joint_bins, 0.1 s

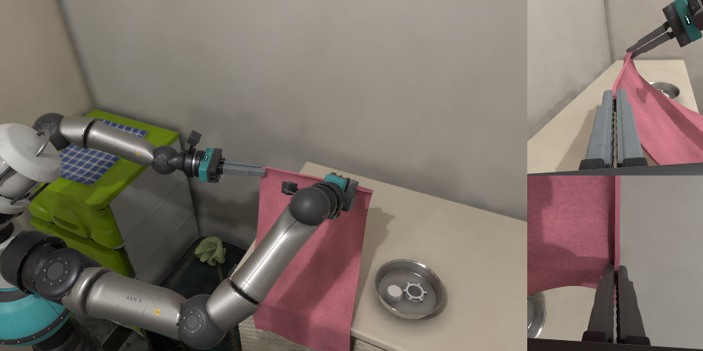R joints 112 90 -78 72 -87 63 -105, 447 -604 233, 87 -10 -48, 48 -5 88, 3. L joints 118 -16 -111 72 -22 -14 -32, 421 -393 227, 34 -94 -8, -94 -34 -1, 2. Torso joints 167. Camera -253 -767 878, 66 36 -65, 45 -89 -4

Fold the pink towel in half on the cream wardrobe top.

119 126 123 132 127 109 135 0 122 129 124 125 127 126 127 0 128
